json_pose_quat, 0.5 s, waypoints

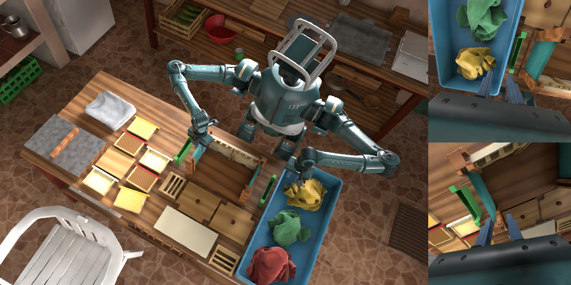R 409 -244 236, 8 6 -99, 17 98 8, 30. L 341 200 272, 0 -1 -100, 0 -100 1, 30. Base. Camera 1019 79 1548, -45 -19 -88, -48 87 6
{"right": {"position": [0.409, -0.244, 0.236], "rotation": [0.036, 0.087, 0.995, 0.036], "gripper": 0.030}, "left": {"position": [0.341, 0.200, 0.272], "rotation": [0.004, 1.000, 0.001, 0.000], "gripper": 0.030}, "base": [0.000, 0.000, 0.000]}

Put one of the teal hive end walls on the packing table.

{"right": {"position": [0.373, -0.266, 0.202], "rotation": [0.000, -0.001, 1.000, 0.000], "gripper": 0.033}, "left": {"position": [0.341, 0.200, 0.271], "rotation": [0.004, 1.000, 0.000, 0.000]}}
